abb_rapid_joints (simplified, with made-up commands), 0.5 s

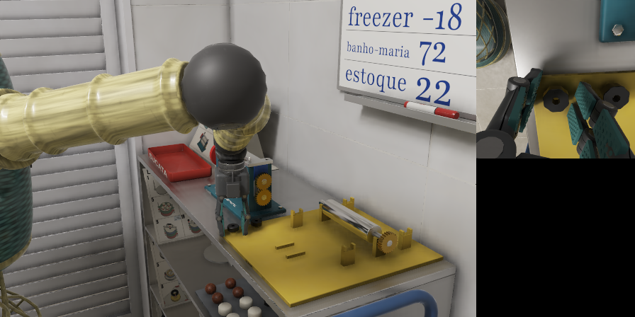R joints 113 52 53 121 93 67 0, 620 -232 28, 0 0 -100, 90 -43 0, 44. Torso joints 695. Base. Camera 88 -1170 546, 48 82 -30, 86 -51 -2
MoveAbsJ [113.0,51.9,52.7,121.2,92.7,67.0,-0.1], v10, fine, tool0;
g_MoveTo 44.4;
Set_torso [695.2];
Set_base [0.0,0.0,0.0];

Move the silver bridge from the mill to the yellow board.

MoveAbsJ [117.0,52.7,56.0,121.4,97.9,72.0,-1.7], v150, fine, tool0;
Set_base [0.2,0.0,0.0];
